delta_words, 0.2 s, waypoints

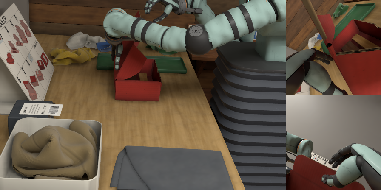R 59 366 1553, -60 59 -54, -68 -74 -5, 28, tips 13 19 104, 18 59 105, 4 59 105. L -58 530 1487, 0 100 1, 10 1 -100, 81, tips 12 10 103, 18 -89 104, 3 -90 105. Base. Camera 645, 3 40 92, 100 -7 0

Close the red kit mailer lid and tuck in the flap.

R left 15 up 6 near 9 tipright 3 open 1t500499500i500499501m500500500 L right 0t501501500i500501500m500501500 B500500500
